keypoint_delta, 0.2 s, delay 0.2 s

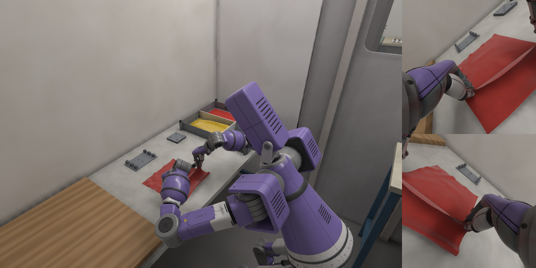R -31 899 1129, 0 100 0, -86 0 52, 0, tips 15 42 125, 21 53 126, 3 50 125, -13 47 122. L -169 901 946, 0 100 0, 73 0 -68, 0, tips 15 -40 125, 21 -50 126, 4 -50 126, -12 -47 122. Base. Camera 1760, -1 52 85, 100 2 0

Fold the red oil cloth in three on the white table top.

R486503509515498489516502490t502524490i498485494m501495498 L487503509516498488515501486t502478491i498514495m501507496r500499500 B500500500
